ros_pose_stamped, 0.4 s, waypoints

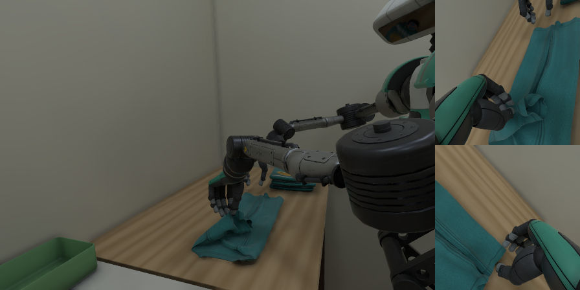R 545 -167 869, 3 1 -100, 97 22 3, 30, tips 15 24 124, 21 69 125, 4 69 125, -13 70 122, -28 72 109. L 523 128 875, 3 -3 -100, -73 68 -4, 0, tips 16 -45 122, 21 -59 126, 4 -53 124, -12 -51 122, -28 -53 109. Base. Camera 269 765 1160, 40 -90 -15, -91 -40 -6
right_pose: {position: {x: 0.5451, y: -0.1668, z: 0.8686}, orientation: {x: 0.623, y: 0.782, z: 0.013, w: 0.012}}
right_gripper: {position: 0.0300}
right_thumb: {thumb_x: 0.0148, thumb_y: 0.0244, thumb_z: 0.1243}
right_index: {index_x: 0.0210, index_y: 0.0694, index_z: 0.1254}
right_middle: {middle_x: 0.0035, middle_y: 0.0694, middle_z: 0.1250}
right_ring: {ring_x: -0.0128, ring_y: 0.0702, ring_z: 0.1217}
right_little: {little_x: -0.0280, little_y: 0.0719, little_z: 0.1092}
left_pose: {position: {x: 0.5225, y: 0.1276, z: 0.8751}, orientation: {x: -0.398, y: 0.917, z: -0.018, w: 0.006}}
left_gripper: {position: 0.0000}
left_thumb: {thumb_x: 0.0164, thumb_y: -0.0450, thumb_z: 0.1221}
left_index: {index_x: 0.0209, index_y: -0.0586, index_z: 0.1260}
left_middle: {middle_x: 0.0041, middle_y: -0.0533, middle_z: 0.1239}
left_ring: {ring_x: -0.0124, ring_y: -0.0509, ring_z: 0.1220}
left_little: {little_x: -0.0278, little_y: -0.0527, little_z: 0.1094}
base: {forward: 0.0000, left: 0.0000, turn_left: 0.000}

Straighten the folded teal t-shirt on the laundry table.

right_pose: {position: {x: 0.5450, y: -0.1668, z: 0.8687}, orientation: {x: 0.623, y: 0.782, z: 0.013, w: 0.012}}
right_gripper: {position: 0.0302}
right_thumb: {thumb_x: 0.0149, thumb_y: 0.0242, thumb_z: 0.1244}
right_index: {index_x: 0.0210, index_y: 0.0694, index_z: 0.1253}
right_middle: {middle_x: 0.0035, middle_y: 0.0695, middle_z: 0.1250}
right_little: {little_x: -0.0279, little_y: 0.0721, little_z: 0.1092}
left_pose: {position: {x: 0.5067, y: 0.1323, z: 0.8582}, orientation: {x: -0.368, y: 0.929, z: -0.032, w: 0.011}}
left_thumb: {thumb_x: 0.0177, thumb_y: -0.0589, thumb_z: 0.1160}
left_index: {index_x: 0.0200, index_y: -0.0446, index_z: 0.1209}
left_middle: {middle_x: 0.0044, middle_y: -0.0504, middle_z: 0.1224}
left_ring: {ring_x: -0.0124, ring_y: -0.0515, ring_z: 0.1220}
left_little: {little_x: -0.0276, little_y: -0.0534, little_z: 0.1094}
base: {forward: 0.0000, left: -0.0001, turn_left: 0.000}
